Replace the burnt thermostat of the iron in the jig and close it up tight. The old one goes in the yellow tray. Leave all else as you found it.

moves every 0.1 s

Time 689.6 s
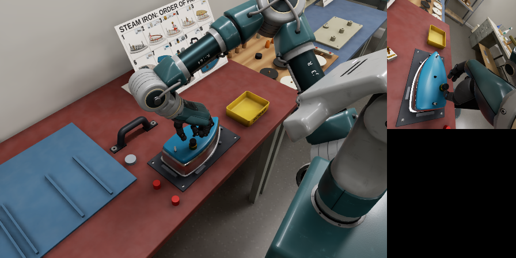C547 R500645382500600500593500538033t515523625i524571625m506571626r490540566l479539560e544568402

R502512498
R501507499
R500502499500500500500
hold
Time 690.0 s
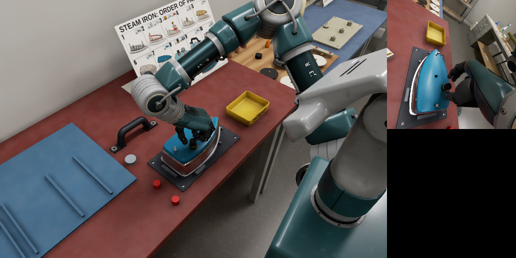C547 R500648382500600500593500536033t515523625i524571625m506571626r490540566l479539560e544569402

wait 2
R501501499
R501502499
R500504498
R500505498
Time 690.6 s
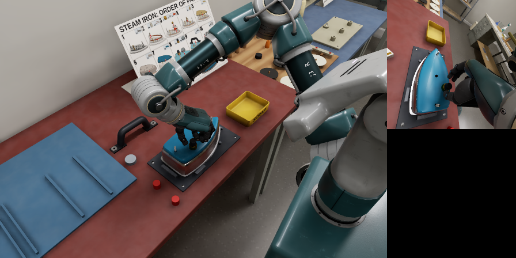C547 R500649382500600500593500536033t515523625i524571625m506571626r490540566l479539560e543569403

R500505498
R500505498500501500500
R500505498
R500505499
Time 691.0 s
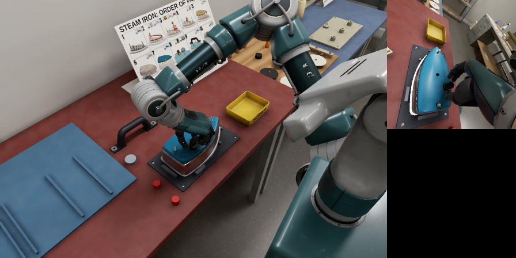C547 R500652382500600500594500535033t515523625i524571625m506571626r490540566l479539560e542570403

R501505499
R500504499
R500503499
hold
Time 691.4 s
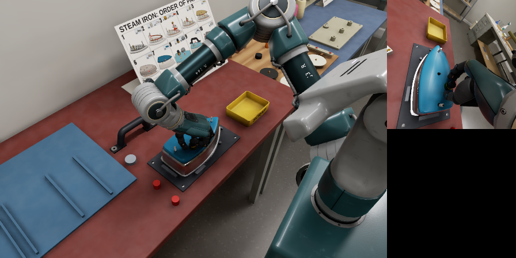C547 R500654382500600500594500535033t515523625i524571625m506571626r490540566l479539560e541571403

hold
Rt500502500m500499500
Rt500506500i500496500m500494500
hold
Rt500506500i500495500m500494500
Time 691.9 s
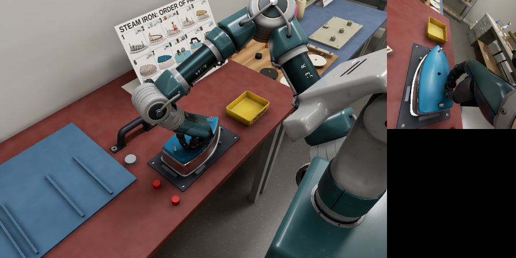C547 R500654382500600500594500535025t515528625i524568625m506566626r490540566l479539560e541571403

Rt500505500i500495500m500494500
Rt500500499i500495500m500494499
Ri500495500m500494499
Ri500495500m500499499
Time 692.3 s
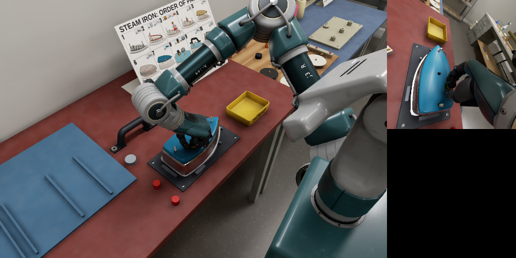C547 R500654382500600500594500535019t515528624i524562625m506561626r490540566l479539560e541571403

Ri500495500
Ri500495500
Rt500506499i499498499m500496499
Rt501515496i499495497m500492497r500500497l500500498
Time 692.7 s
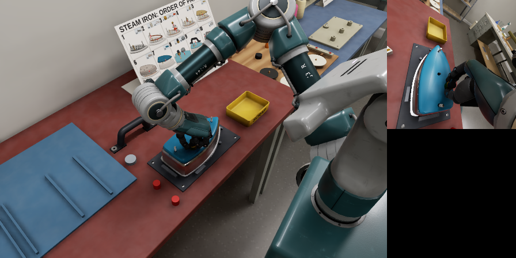C547 R500654382500600500594500535016t515528624i524560626m506560625r490540566l479539559e541571403

Rt502522493i498491496m499489496l501500497
R500499498t502521493i498490496m499489495r500500497
Rt501513496i499493498m500492497r500500497l501501497
Rr500500497
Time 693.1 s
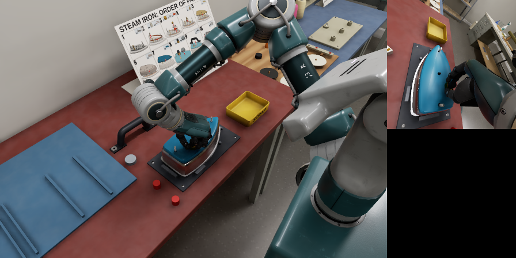C547 R500654382500600500594500535014t515530624i524559625m506560625r490540561l479540556e541572403

Rr500500497l500500498
Rr500500497l500500498
hold
Rr500501498l500501498
hold
R500498499
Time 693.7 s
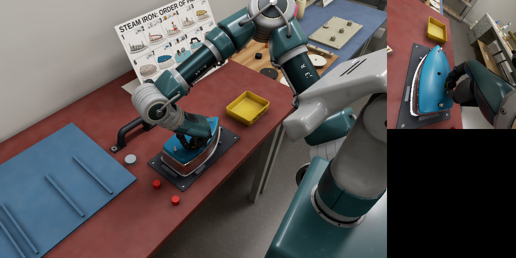C547 R500654382500600500594500535015t516530624i524559625m507560625r490541557l479541552e541572403

R501497499r499501499l500501499
hold
R501496498t501515495r500501499l500501499
R501495498t501518495i498492497m499491496r500501499
R501495498t501520493i498491496m499490495
R501495498t501521493i498490496m499489495r500501499
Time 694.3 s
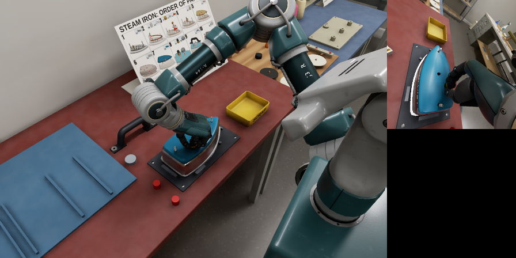C547 R500653382500600500594500535014t516530624i524559625m506560625r490542556l478542551e542571403

R501494498
R501499498
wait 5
R501499498t501524491i497489496m499488494
R501500498t502530488i497487495m499485492
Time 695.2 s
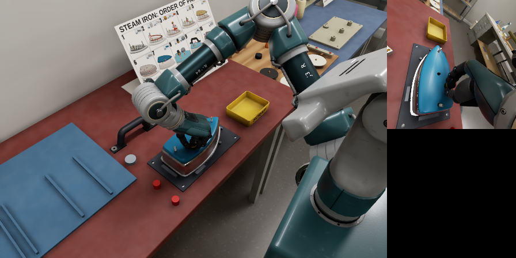C547 R500654382500600500594500535014t516530624i524558625m506559625r490543556l478542551e542571403

Rt502531487i497486494
R501499498500499500500t503532487i497484494m500483492
R501499498500493500500
R501499499500488500500
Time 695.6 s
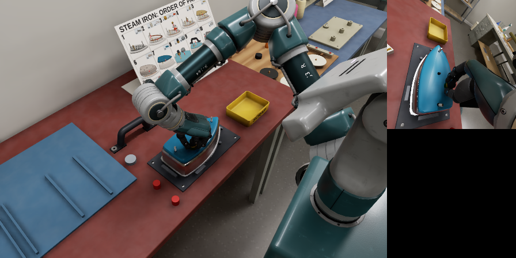C547 R500654382500600500592500539013t517530624i525558625m506558625r490543556l478542551e542571403

R500499499500491500500
Rt499533486m499485492
hold
hold
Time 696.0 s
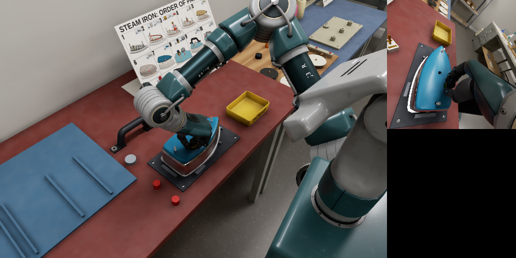C547 R500654382500600499589500546013t519530624i525558625m507558625r490543556l478542551e542571403

R500499500501493500500
R500499500501487500500
R500499500500490501500
R500499500500496501500
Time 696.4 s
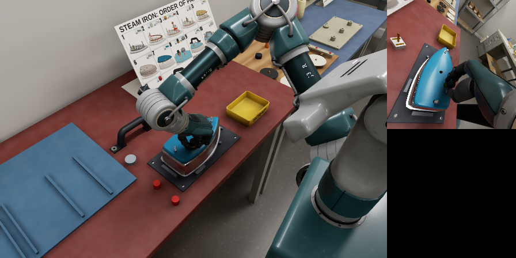C547 R500654382500600499582500557012t519530624i525558625m507557625r490543556l478542551e542571403

Rt497533485
hold
R499499500501498501500
R500499500501493501500
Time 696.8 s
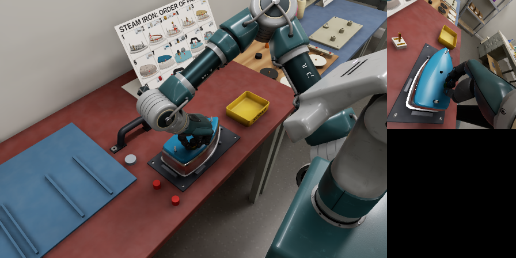C547 R500654382501600500581500559013t518530624i525558625m507558625r490543556l478542551e542571403

R500499500500488501500
R500499500500491501500
hold
hold
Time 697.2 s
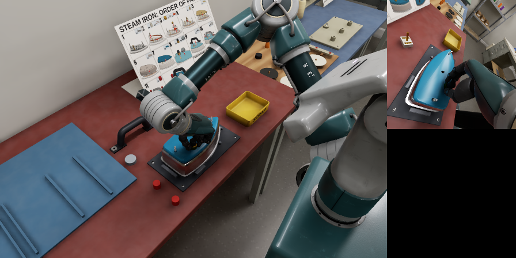C547 R500654382500600500575500566013t516530624i525557625m507558625r490543556l478542551e543571404

R500499499500499500500
hold
Rt500526490i496490496m498487494
R501499499500499501500t502523492i497492497m498488494
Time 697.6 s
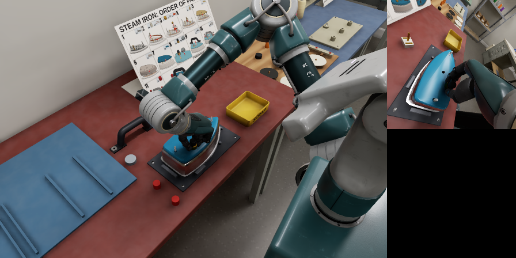C547 R500654383500600500574500567013t512530624i524556625m506559626r490543556l478542551e542571404

R502499498500493501500t503526490i497490496m498486493
R502499498500488500500t504530488i497488495m499484492
R502499498500491500500t504533486i496487494m499483491e503497499
hold
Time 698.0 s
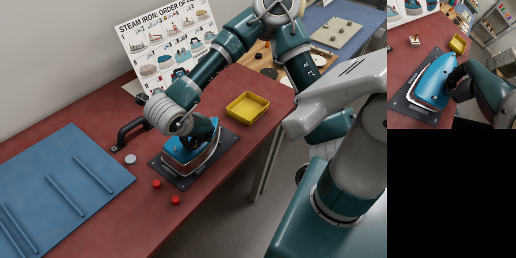C547 R500654383500600500566500575012t514530624i523557625m503557625r490543556l478542551e543570403

Ri497486494
hold
R502498498500499500500
R502498498500493500500
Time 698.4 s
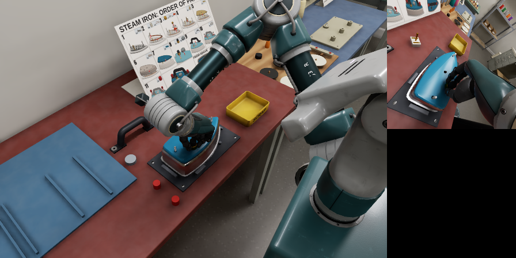C547 R500654383500600500564500577011t514531624i523557625m502556624r490543556l478542551e544570403

R502498498500488500500
R502498499500491499500
hold
hold
R501500499500500500500
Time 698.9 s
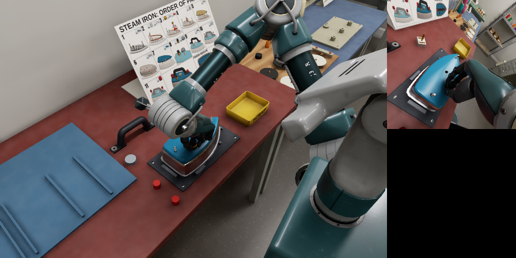C547 R500654382500600500556500583011t515531624i523557625m502556624r490543556l478542551e544570404

hold
R501499499t500532486i497485494m503485492
hold
R500500499500500500500
hold
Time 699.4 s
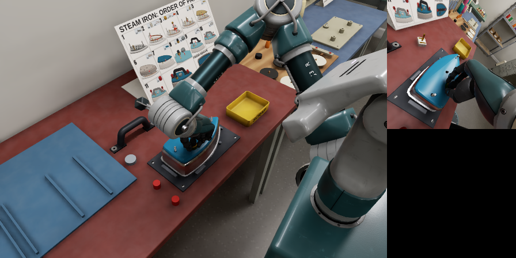C547 R499654383500600500556500583010t514531624i523557625m500555624r490543556l478542551e544570404

Rm504484491
hold
Rt500532486m502485492
Rt502533486i497484493m497487494
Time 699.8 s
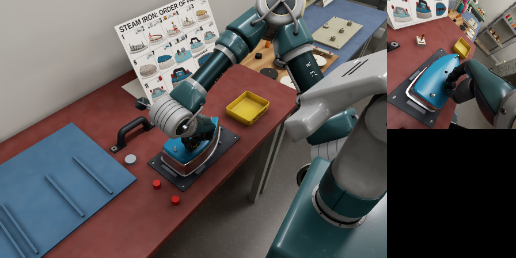C547 R500654383500600500556500583013t510530624i523557625m507558626r490543556l478542551e544570404

hold
Rt507532486m499484492
Rt506525491i497489495m500487494
Rt502509498i498496499m500495498
Rt499500500i500501500m500501500
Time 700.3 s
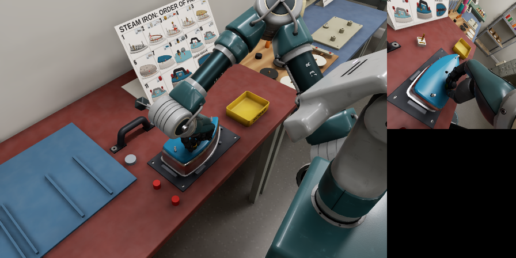C547 R500654383500600500556500583014t509530624i524558625m506559626r490543556l478542551e544570404

Rt499499500i500501500m499501500
Rt500499500i500502500m500502500
Rt500498500i500502500m500502500
Rt501495500i500506500m500507500r500499501l500499501
Rt504494500i500508500m500510500r500499502
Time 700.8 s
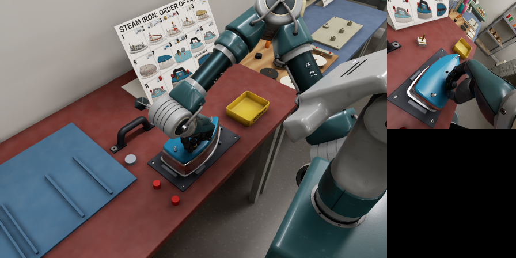C547 R499654383500600500556500583021t509526624i524562625m506563625r490543556l478542551e544570404

Rt505498500m500510499r500498506l501498505
Ri500504500r500499504l500499503
Rt502501500m500501500l501499505
Rt502502500m500501500r500499505l501499505
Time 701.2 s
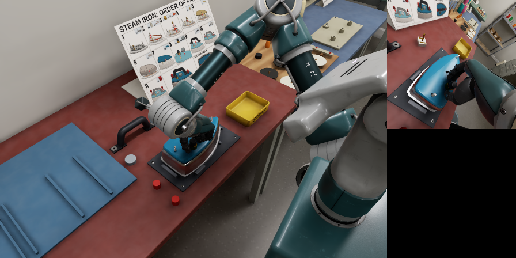C547 R499654383500600500556500583031t514524624i524568625m506572625r490541561l478540555e544570404

R501499498500501500500t502509499i499497500m500497500r500500504l501500503
R501498498500508500500t502517496i499492498m500493498r500501500l500501499
R502498498500516500500t502522493i498489497m500490497r500500497l500500497
R502499499500519500500t500494501i500504501m500500501r500500502l500500501
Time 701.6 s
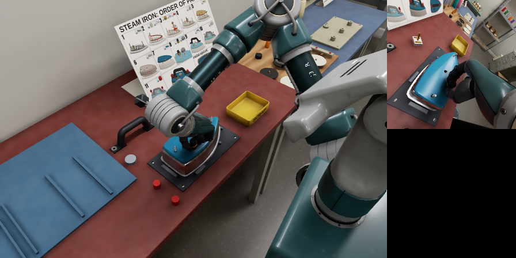C547 R500654382500600500565500576017t515532623i523562624m506565623r490541562l479540557e543571403

R502499500500519500500t500491502i501507502r500500502l500500502
R502498499500519500500t500490502i501508501r500500502l500500502
R500498498500520500500t500496501i500502500r500500502l500500501
R500499498500520500500t500501500e497501499
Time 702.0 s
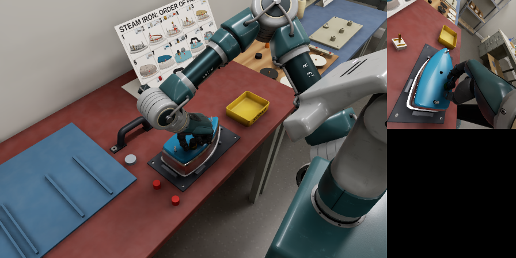C547 R500653382499600500584501554032t515522625i524570625m506569625r490540565l479539559e542572404

R500500499500519500500
R500500499500519500500
R501500499500519500500
R501499499500519500500
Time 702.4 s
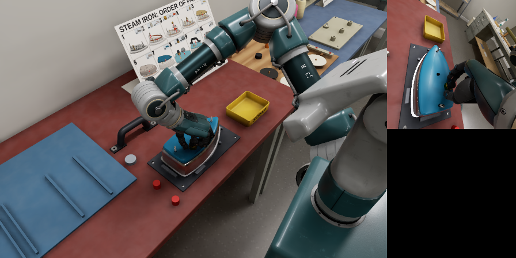C547 R500653382499600500596501527030t515524625i523569625m506569625r490541566l479539559e542572404

R500499498500519500500
R500499498500519500500e501501501
R500500498500519500500
R500499499500519500500
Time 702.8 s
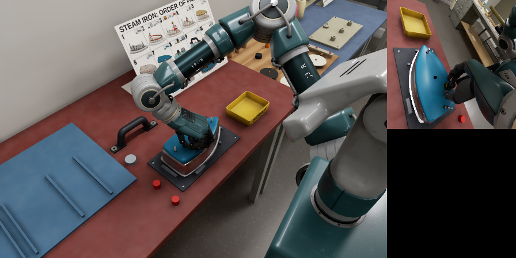C547 R500653382500600500600500498030t515524625i523569625m506569625r490541566l479539559e543573405

R501500499500519500500
R500500499500519500500
R500499498500518500500
R500499498500511500500e505506506
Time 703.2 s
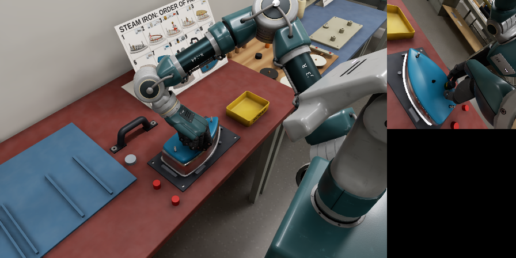C547 R500653382500600500596500470030t515524625i523569625m506569625r490541566l479539559e545574407

hold
hold
hold
Rt500506500i500495500m500495500
hold
